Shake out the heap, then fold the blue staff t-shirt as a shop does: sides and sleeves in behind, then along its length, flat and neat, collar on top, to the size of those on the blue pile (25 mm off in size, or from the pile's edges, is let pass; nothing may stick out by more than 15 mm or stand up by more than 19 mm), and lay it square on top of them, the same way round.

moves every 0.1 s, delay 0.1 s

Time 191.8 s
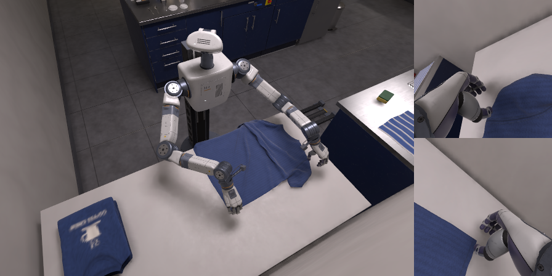C554 R535779347500600500546500411038t515521624i521574625m504573625r488574622l472576609e451747405 L654778408500600500421501561040t515481625i521426625m504425625r487425622l472423609e621756502

hold
hold
hold
hold
R500506500 L500506500500497500500
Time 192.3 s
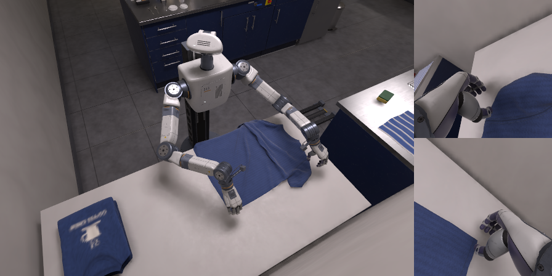C554 R535780347500600500546499411038t515521624i521574625m504573625r488574622l472576609e451749405 L654779408501600499421501561040t515481625i521426625m504425625r487425622l472423609e621758502

R501511501 L499511499500494500500
R501516501 L498516499501491500500
R501518500 L499517498501490500500
R501519499 L498519498500489500500
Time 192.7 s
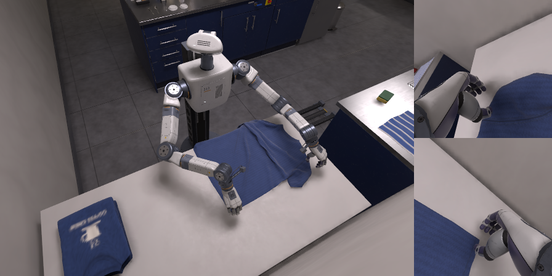C554 R536783347500600500546500411038t515521624i521574625m504573625r488574622l472576609e451750406 L653783408501600500416501555040t515481625i521426625m504425625r487425622l472423609e619759501

R501518500 L498519498500489500500
R501516500500501501500 L499517499500490500500
R500513500 L499513499500492500500
R500508500500500500500 L499507499
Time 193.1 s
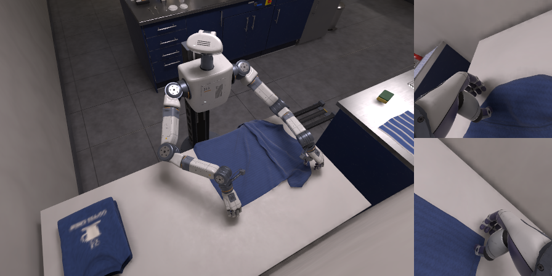C554 R536790347500600500546500411038t515521624i521574625m504573625r488574622l472576609e451753407 L653790407500600500409500542040t515481625i521426625m504425625r487425622l472423609e616762498

R500503500
L500500500
hold
hold
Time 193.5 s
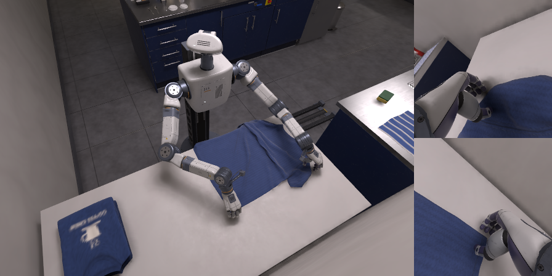C554 R536792347500600500546500411038t515521624i521574625m504573625r488574622l472576609e451754407 L653792407500600500408500539040t515481625i521426625m504425625r487425622l472423609e615762497

L500501500
R500502500 L500502500
R500503500 L500503500
R500503500 L500503500
R500503500 L500503500
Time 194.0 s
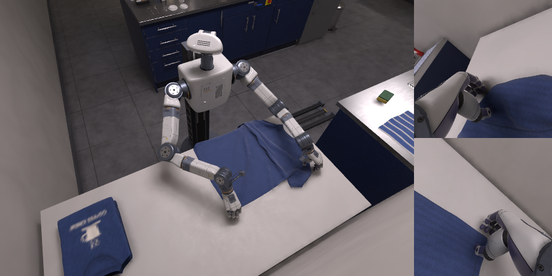C554 R536793347500600500546500411038t515521624i521574625m504573625r488574622l472576609e452754407 L653792407500600500408500539040t515481625i521426625m504425625r487425622l472423609e615763497

R500504500 L500503500
L500503500
L500503499
Rt501502500r500495500l500494500 L500504499t500497500i500501500m500501500r500506500l500506500
Rt501511499i500495500m500498500 Lt500490498i500504499m501503499
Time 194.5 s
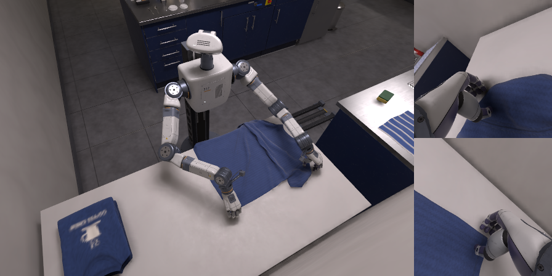C554 R536793347500600500546500411037t515521624i521574625m504573625r488574622l472576609e452755407 L653793407500600500408500539040t515480625i521426625m504425625r487425622l472423609e615763497

Rt501503500i500499500m500499500l500496500 Lt500496500i500501500m500501500
Rt501512497i500494499m500496499r500498500l500498500 Lt501490498i500505499m500503499r500502500l500502500
Rt500501500i500499500m500499500r500498500l500498500 Lt500501500i500499500m500500501
Rt501509498i500495499m500498499 Lt501492499i500504500m500503500r500501500l500501500
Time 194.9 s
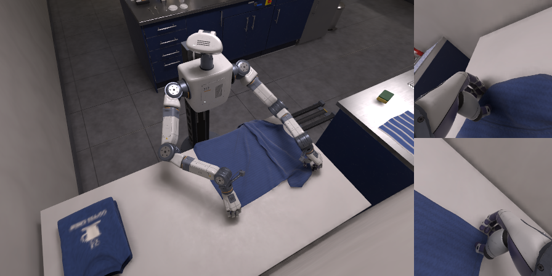C554 R536793347500600500546500411030t515526624i521571625m504572625r488569622l472571609e452755407 L652793407500600500408500539032t515475624i521428625m504427625r487431622l472429609e615763497

Rt500497501i500501500m500501500r500498500 Lt500503501i500501501r500499500l500499500
Rt500506499i500496500m500498500l500498500 Lt500497500i500501500r500501500l500501500
R500503499t501513497i500493499m500496500 Lt501490498i500505499m500504499r500503500l500503500
Rm500495499r500499500
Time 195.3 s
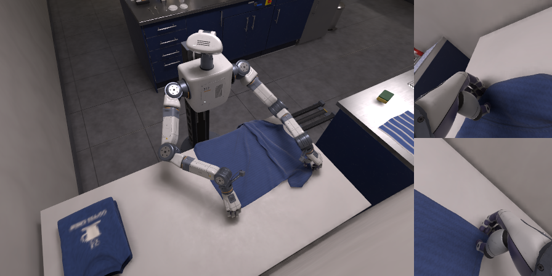C554 R536793347500600500546500411022t516531623i521568624m504570624r488566622l472569609e452755407 L653793407500600500408500539026t515471623i521431625m504430625r487432622l472429609e615763497

Rt501507498r500497500l500497500 Lt500494499i500503500
Rt500498501i500499500m500498500r500496500l500496500 Lt500500501m500501500r500502500l500503500
R500503500t499494502i500501501m500499501 L501503500t500503501r500502500
Rt499493503i500502501m500500501 Lt500504501i500499500r500503500l500503500
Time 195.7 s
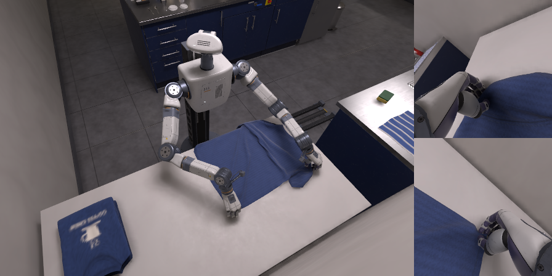C554 R536794347500600500546500411007t517542620i521561623m504565624r488563622l472565609e452755408 L653793407500600500408500539014t516463622i521435624m504434624r487435622l472433609e615763497

Rt499493502r500499500l500499500
Rt499494502i500502501r500499500 Lt499505502i500499501m500500501
Rt499494502i500502501
Rt499493502i500502501r500502500l500502500 Lt499506502r500498500l500498500
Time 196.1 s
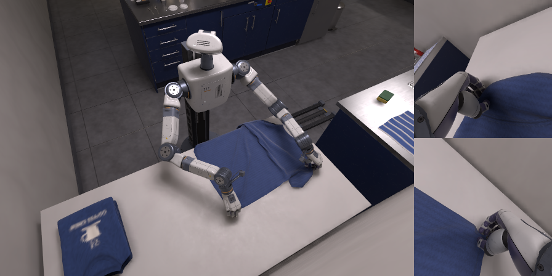C554 R536793347500600499546499411011t516538622i521562624m504565625r488561622l472563609e452755408 L653793407500600500408500539016t516465622i521434625m504434625r487438622l472436609e615763497

Rt500495502r500499500l500499500 Lt500502501i500501500m500501500r500501500l500501500
Rt500501500i500498499m500499500 Lt500497499i500504499m500502499
Rt500505499i500496499m500498500 Lt500494499i500505499m500503499r500502500
R500504499 Lt500496499i500503499
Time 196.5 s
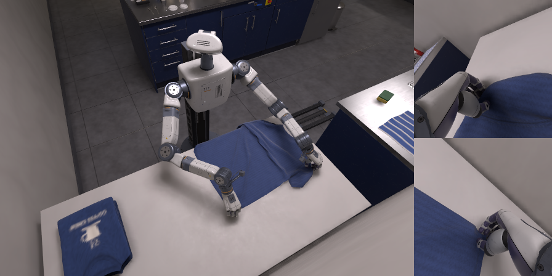C554 R536793347500600500546500411013t516536623i521563625m504565625r488561622l472563609e452755407 L653793407500600500408500539015t515465623i521436625m504435625r487438622l472436609e615763497

Rt501510497i500494499m500497499 Lt501492498i500504499m500503500r500501500l501501500
Rt502514495i499492498m500495499r500499500l500499500 Lt502488496i500506498m500504499r500501500
Rt503521490i499488495m500493497r500498500 Lt503480492i499511497m500506498r500501500l500501500
Ri499488496m500493498r500498500l500498500 Lt503479490i499512496m500507498r500502500l500502500
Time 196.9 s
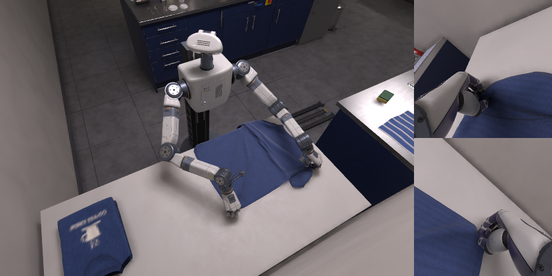C554 R536794347500600500546500411002t516543621i521558624m504562624r488560622l472562609e452755408 L653794407500600500408500539003t516458621i521441624m504438624r487440622l473438609e615763497

Rt503523487i500485494m500492497r500498500l500498500 Lt503477488i499514495m501507498
Rt504524487 L500503500501499500500t503476487i499516494m501507498r500503500l500502500
Rt504525487i499484494m501492497r500498500l500498500 Lt503475486m501507497l500502500
Li500517493m500507497r500502500l500502500
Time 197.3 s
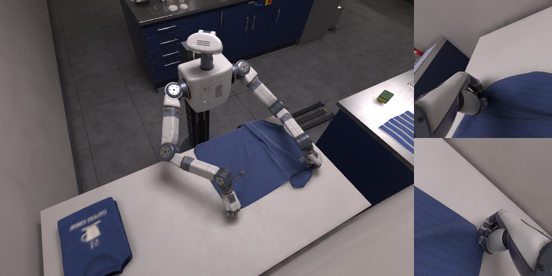C554 R536794347500600500546500411000t516544621i521558624m504560624r488558622l472560609e451755408 L653794407500600500408500539000t516455621i520441624m504441624r487441622l473439609e615763497

Rt503525486i498483493m501491496r500498500l500498500 L501504500t504475486i500518493r500502500l500502500
R500504500t503526486i499482493m500490497 Lm500508497
Ll500501500
Rm500490496r500499500l500499500 Lt504474486i500519493l500501500
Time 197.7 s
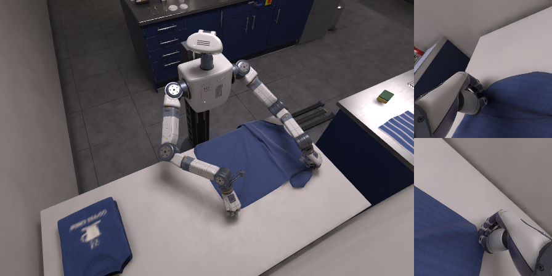C554 R536793347500600499546499411000t516545621i520558625m504560625r488556622l472557609e451755408 L652793407500600500407500538000t516454621i520441624m504442624r487444622l472442609e615763497

Rt504527485i499481492m501490496r500498500l500498500
Lr500501500
Lt503473485m501508497l500501500
Li499520492r500501500
Ri499480492 Lr500501500l500501500
Lt503473484m500509496l500501500
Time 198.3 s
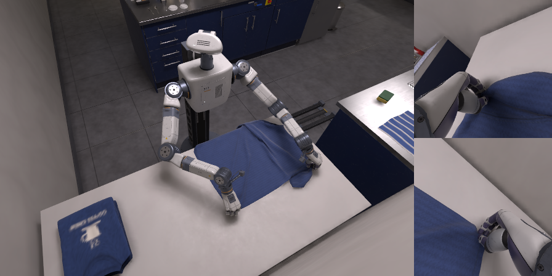C554 R536793347500600499546499411000t516545621i521558625m504560625r488553622l472555609e451755408 L653793408501600500407501538000t517454622i522441625m505443625r487446622l472444609e615763497

Rm500489496 L500504499
Rt503528484m500489495 Lr500501500
Rr500499500l500499500
R500503499m501489495 L500500499500502500500
R500501499500500500500 L501496499500503499500
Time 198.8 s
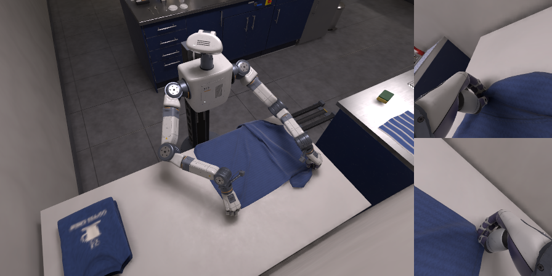C554 R536793347500600499546499411000t517544622i523558625m504559625r488553622l472555609e451755408 L653793407501600500407501538000t517454622i522441625m504443624r487447622l472445609e615763497

R500498499499500499500 L502492499499503499500
R499496498498500499500 L502488498499503498500
R499493497498500499500 L502486498499503498500t503473484
R499493497498500499500 L503485497499504497500
